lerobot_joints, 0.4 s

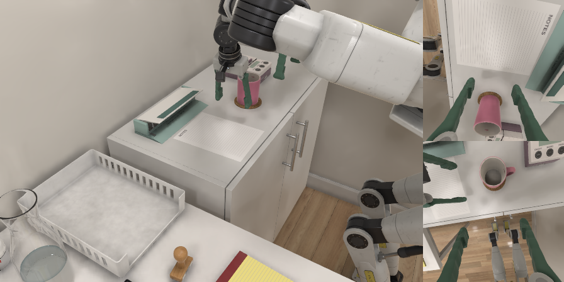R joints 163 -5 -106 91 -70 36 -172, 511 46 983, 0 0 -100, 0 -100 0, 124. L joints 146 25 -111 90 -65 23 70, 642 150 880, 0 -21 -98, 100 3 0, 91. Torso joints 292. Camera 170 1058 1469, 42 -68 -60, -85 -52 0
{"right_j1.pos": 162.6, "right_j2.pos": -5.0, "right_j3.pos": -106.0, "right_j4.pos": 91.1, "right_j5.pos": -69.6, "right_j6.pos": 35.8, "right_j7.pos": -172.5, "right_grip.pos": 100, "left_j1.pos": 145.7, "left_j2.pos": 24.6, "left_j3.pos": -111.4, "left_j4.pos": 89.6, "left_j5.pos": -65.4, "left_j6.pos": 22.5, "left_j7.pos": 69.5, "left_grip.pos": 73, "t1.pos": 291.8}

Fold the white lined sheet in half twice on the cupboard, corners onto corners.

{"right_j1.pos": 162.7, "right_j2.pos": -5.0, "right_j3.pos": -105.9, "right_j4.pos": 91.1, "right_j5.pos": -69.6, "right_j6.pos": 35.9, "right_j7.pos": -172.5, "right_grip.pos": 100, "left_j1.pos": 148.6, "left_j2.pos": 26.4, "left_j3.pos": -118.1, "left_j4.pos": 91.2, "left_j5.pos": -70.9, "left_j6.pos": 20.0, "left_j7.pos": 65.2, "left_grip.pos": 65, "t1.pos": 291.7}
